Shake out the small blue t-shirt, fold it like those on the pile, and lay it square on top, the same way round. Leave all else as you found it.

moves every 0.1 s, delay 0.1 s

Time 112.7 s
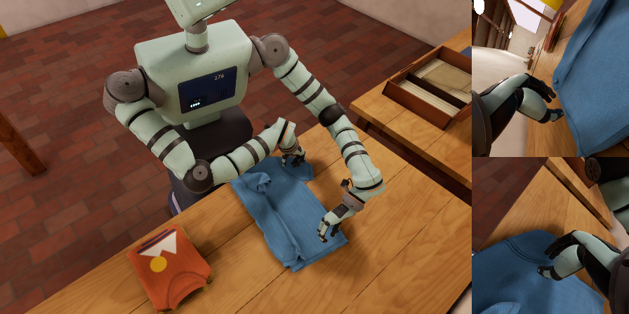C551 R547721415481598492593520530024t513521604i518558606m504558605e473674369 L570723348497593463588520543024t513479604i517442605m503442605e581688444

R505488504502503493500 L512489508503497494500
R504488504502503493500 L511489507503497494500
R503489504502502493500 L510489507504498494500
R502490503502502494500 L509489506503499495500
R501491503502502495500 L507491505502499495500
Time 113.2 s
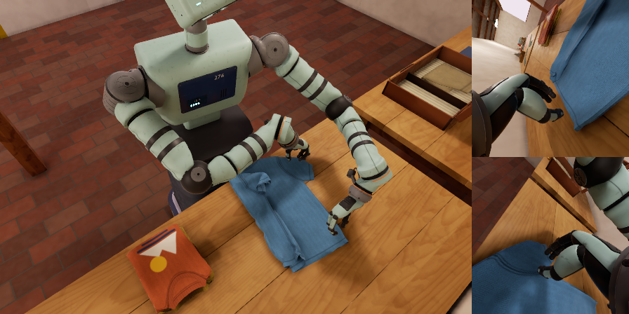C551 R551715418494600497596506526024t513521604i518558606m504558605e472675369 L577718352509595470587507548024t513479604i517442605m503442605e586682446

R500493502501501496500 L504493504502499496500
R500495501500501497500 L503495503
L501496501501499499500
R499498501
hold
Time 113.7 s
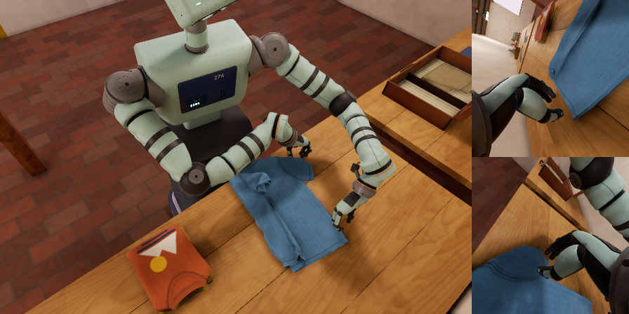C551 R552713418500600499597500524024t513521604i518558606m504558605e471676368 L580715354515595473587500550024t513479604i517442605m503442605e588679447

hold
R502499502 L500500501
R506501505500499500500 L501503500
R510504508500498500500e510493506 L503506499
R513506509500498500500e513487506 L505507499
